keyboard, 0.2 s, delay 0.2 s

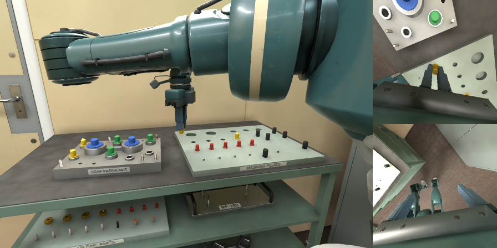R 583 44 437, 0 100 0, 94 0 -35, 110. L -18 188 611, 1 100 0, 45 -1 89, 13. Base. Camera 292, 0 29 96, 100 1 0

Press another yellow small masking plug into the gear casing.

L> a40 f1 s24 x13
